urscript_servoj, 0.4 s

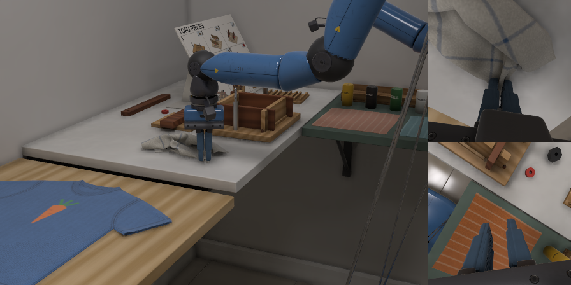R joints 12 -21 134 0 -97 124, 349 -274 150, 28 -6 -96, 66 -71 24, 22. L joints -6 16 73 0 -88 -58, 527 172 15, 0 0 -100, -90 -44 0, 8. Torso joints 789. Base. Camera -119 1388 506, 43 -85 -32, -89 -45 -1
servoj([0.2092, -0.3639, 2.3471, -0.0040, -1.6902, 2.1617]) # right
rq_move(195) # right
servoj([-0.0990, 0.2716, 1.2733, -0.0028, -1.5427, -1.0195]) # left
rq_move(234) # left
set_torso([0.789])
set_base([0.000, 0.000, 0.0000])

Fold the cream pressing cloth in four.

servoj([-0.0550, -0.2466, 2.2296, 0.0269, -1.7531, 1.8772]) # right
rq_move(146) # right
servoj([-0.0951, 0.2657, 1.3289, -0.0030, -1.5922, -1.0320]) # left
rq_move(237) # left
set_base([0.000, 0.000, -0.0001])
